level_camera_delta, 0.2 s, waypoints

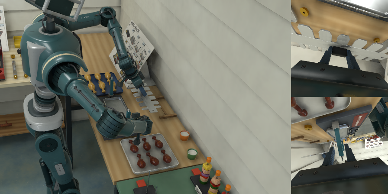R 26 1086 1400, -29 49 82, -94 0 -34, 32. L 83 1065 1629, 48 86 17, -35 0 94, 44. Base. Camera 1209, 5 56 83, 100 -9 0

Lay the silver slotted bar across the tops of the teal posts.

R500499500 L456466477500500500494 B500500500
